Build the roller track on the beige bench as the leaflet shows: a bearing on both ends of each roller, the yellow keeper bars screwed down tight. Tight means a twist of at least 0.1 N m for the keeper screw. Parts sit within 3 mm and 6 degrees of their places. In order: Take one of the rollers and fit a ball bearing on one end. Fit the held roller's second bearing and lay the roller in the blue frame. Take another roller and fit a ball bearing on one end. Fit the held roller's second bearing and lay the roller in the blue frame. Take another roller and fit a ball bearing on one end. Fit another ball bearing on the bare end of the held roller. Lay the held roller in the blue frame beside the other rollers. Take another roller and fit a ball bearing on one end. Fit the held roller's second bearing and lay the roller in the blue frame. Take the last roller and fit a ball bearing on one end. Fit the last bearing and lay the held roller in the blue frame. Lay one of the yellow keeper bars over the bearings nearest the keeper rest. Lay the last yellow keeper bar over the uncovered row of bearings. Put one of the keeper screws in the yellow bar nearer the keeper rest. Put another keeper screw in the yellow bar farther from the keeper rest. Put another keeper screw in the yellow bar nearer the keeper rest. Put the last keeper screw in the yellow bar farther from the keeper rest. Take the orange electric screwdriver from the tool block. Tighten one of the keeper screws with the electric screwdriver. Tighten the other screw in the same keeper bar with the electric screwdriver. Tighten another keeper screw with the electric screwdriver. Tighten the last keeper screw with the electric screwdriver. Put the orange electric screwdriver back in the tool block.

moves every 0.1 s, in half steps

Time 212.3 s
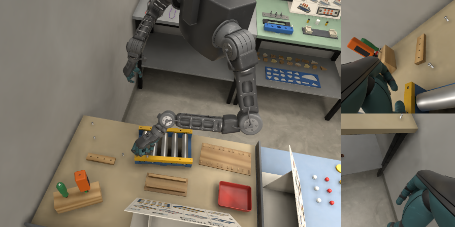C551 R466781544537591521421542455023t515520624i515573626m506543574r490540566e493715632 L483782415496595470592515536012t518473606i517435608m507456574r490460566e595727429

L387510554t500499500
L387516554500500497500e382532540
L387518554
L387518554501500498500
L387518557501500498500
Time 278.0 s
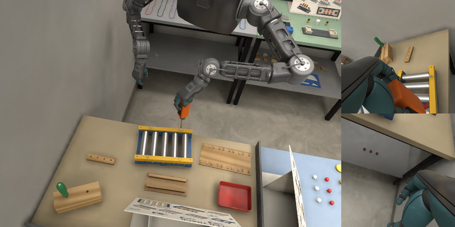C551 R477781543521591536455542421023t515520624i515573626m506543574r490540566e456715633 L529736456501600498586500550035t515480624i524429625m508429626r490457556e640680460

L498514499
L498514499
L498512499
L503514500
hold
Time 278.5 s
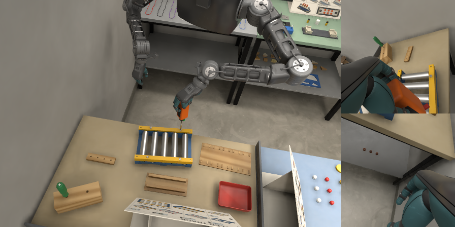C551 R477781542521591536455542421023t515520624i515573626m506543574r490540566e456715633 L528738455500600498587501550035t516480624i524429625m507429626r490457556e640681461

hold
hold
hold
hold
hold
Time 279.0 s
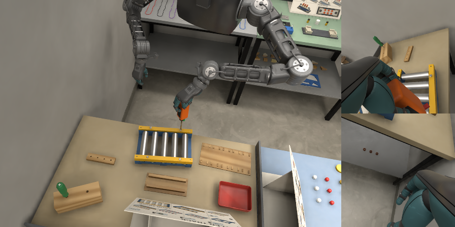C551 R477781543521591536455542421023t515520624i515573626m506543574r490540566e456715633 L528739455500600498587501550035t516480624i524429625m507429626r490457556e640681461

hold
hold
hold
hold
L502512501
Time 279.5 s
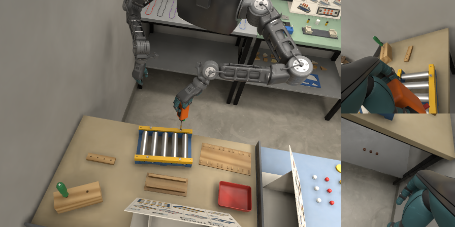C551 R477781543521591536455542421023t515520624i515573626m506543574r490540566e456715633 L528739455500600498586501550035t516480624i524429625m507429626r490457556e640681461

hold
hold
hold
L503512502
hold
